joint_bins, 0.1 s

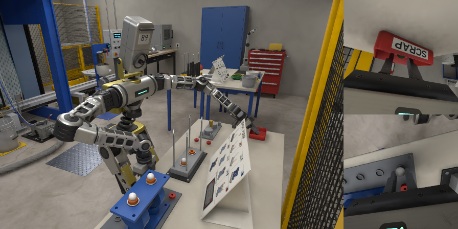R joints 97 66 -122 122 -102 67 -129, 345 -276 36, 0 0 -100, -12 99 0, 23. L joints 83 51 -122 55 -126 21 -111, 638 522 35, 69 29 -67, -39 92 0, 36. Torso joints 382. Base. Camera 877 -859 696, -51 77 -39, 83 55 -1

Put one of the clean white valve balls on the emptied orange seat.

135 127 129 133 133 133 132 40 139 136 127 141 130 136 123 84 126 128 128 128
